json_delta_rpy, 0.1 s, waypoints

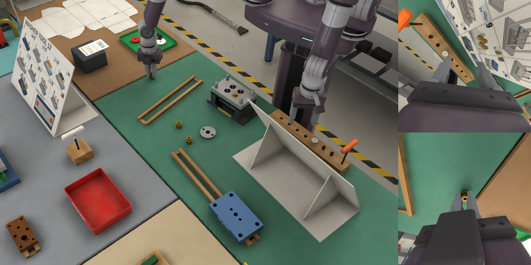R 370 -498 882, 1 0 -100, 40 -92 0, 15. L 402 196 1033, 0 0 -100, 50 -86 0, 60. Base. Camera 1348 444 1974, -55 -39 -74, -58 82 0

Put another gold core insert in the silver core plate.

{"right": {"position": {"x": -4.5, "y": 58.1, "z": 40.0}, "rotation": {"roll": 0.4, "pitch": 0.3, "yaw": 0.1}, "grip": 0.00}, "left": {"position": {"x": -0.3, "y": -0.6, "z": 0.2}}, "base": {"forward": 0.7, "left": 0.3, "turn_left": 0.0}}
